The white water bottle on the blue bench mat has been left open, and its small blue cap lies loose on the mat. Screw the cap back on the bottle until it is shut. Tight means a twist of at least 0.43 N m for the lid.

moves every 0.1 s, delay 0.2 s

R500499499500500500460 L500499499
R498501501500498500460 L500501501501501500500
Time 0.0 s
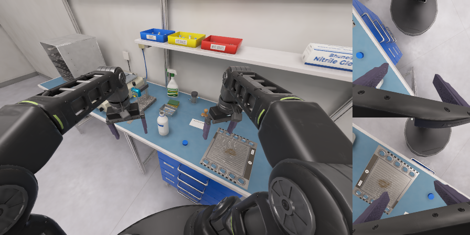C543 R543609342500600500403500475110e536534258 L447609343500600500403500475110e437536259

R495505504500496500460 L501504504504502499500
R491509508500492500500 L502508508508505499500
R488513512501486500460 L503511511512508498500
R485517516501483500464 L504514515515509498500
R482520518500483500500 L505516518516509498500
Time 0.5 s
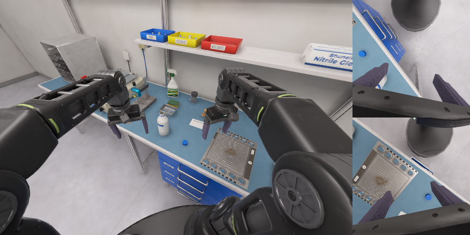C543 R539613346500600500407500462085e540534262 L448613347502599511402504483110e434536256

R481522520500483500500 L506518520516510498500
R481522521500482500500 L507519521516510498500
R481521522501482501500 L507520522516509498500
R480522523501483501500e545531550 L507520522516510497500
R478522522501483500500e527530548 L508520521516510497500
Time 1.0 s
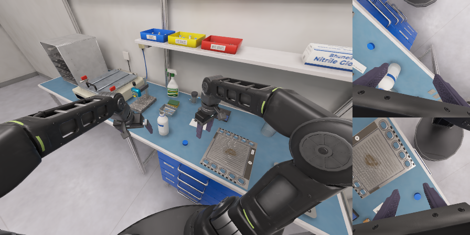C543 R529626357500600499425500434058e564541283 L451624359511592538401510503110e429536253

R477523521501482500500e510525541 L506520521517510497500
R481522519501483500500e499517532 L506519520516509497500
R484521517501485500500e493512525 L505517518514508498500
R486519514501487500500e491509520 L505515515513508498500
R489517510501489500500e492507515 L504512512511506498500
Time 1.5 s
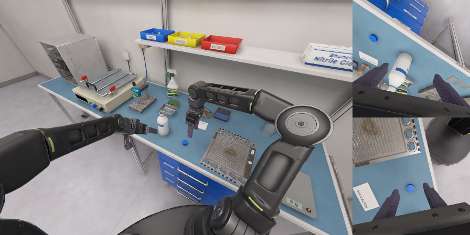C543 R519638369500600499450500414058e570554305 L456635370524577559404511524110e426538259

R493514507501491500500e496507511 L503508510508505499500
R495513506501492500500e498509511 L504507508507505499500
R495514506500492501500 L504507509508504499500
R493517505500490501500 L505507510509505498500
R494521505501488500500 L507506512511507498500
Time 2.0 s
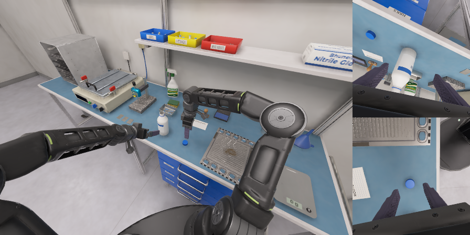C543 R514647374500600499467499406058e568559312 L458641377531566568407508535110e412545267

R495523504501487500500 L507505514513508497500
R497522503500485500500 L509504513515509497500
R498520502500484500500 L508502512515509497500
R499517500501488500500 L507502509511507497500
R500512499501494500500 L505502506507504498500
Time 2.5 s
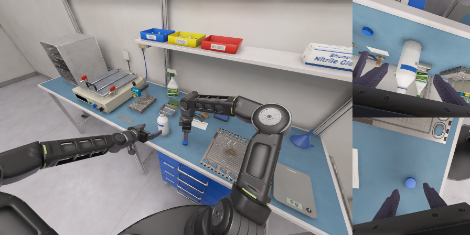C543 R512660377500600500493500400058e568566319 L462644384545548576414502550110e388567274

R501505499500498500500
L502500500
hold
hold
hold
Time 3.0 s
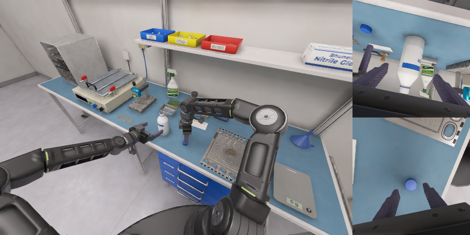C543 R512663377500600500499500400058e568567320 L464644386548542577415500553110e384575276

hold
R500498498 L500499498
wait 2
L500499499
hold
R500500499500500500503 L500499499500500500482
R500502499 L503502504
R500506499 L508506510
R500511500 L514510517
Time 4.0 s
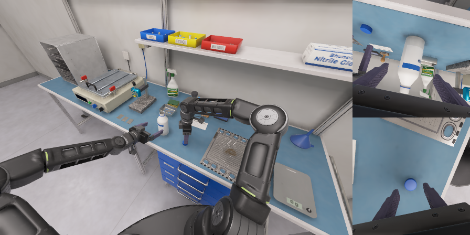C543 R512663377500600500498500400058e568567320 L464645386548542577415500553110e384575277

R500514500501500500496 L517513523
R501515500 L518515526
R501514499 L518515526
R500513499500499500505 L517514524
R500511499e502509506 L514511521500499500494
